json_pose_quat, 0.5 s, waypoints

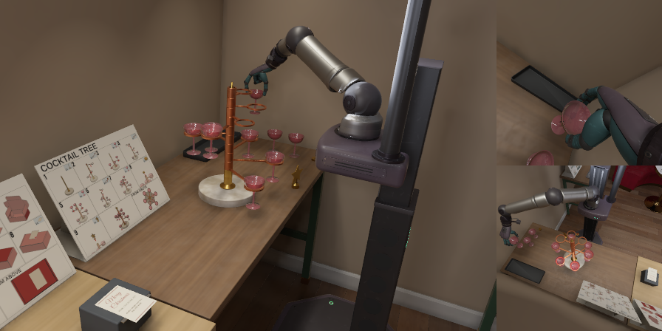R 610 -458 284, 0 0 -100, 100 1 0, 66, tips 15 7 124, 23 88 125, 7 88 125, -10 42 56, -22 41 51. Base. Camera -151 1326 775, 37 -84 -41, -90 -42 6
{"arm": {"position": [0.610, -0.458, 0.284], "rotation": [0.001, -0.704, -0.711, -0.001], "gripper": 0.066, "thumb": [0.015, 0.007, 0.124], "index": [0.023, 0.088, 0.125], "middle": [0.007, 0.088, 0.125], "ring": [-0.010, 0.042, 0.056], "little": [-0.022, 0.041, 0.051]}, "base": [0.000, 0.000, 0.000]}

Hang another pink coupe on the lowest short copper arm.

{"arm": {"position": [0.547, -0.325, 0.419], "rotation": [0.004, -0.579, -0.815, -0.001], "gripper": 0.052, "thumb": [0.015, 0.018, 0.125], "index": [0.024, 0.082, 0.126], "middle": [0.006, 0.082, 0.125], "ring": [-0.011, 0.042, 0.056], "little": [-0.021, 0.041, 0.051]}}
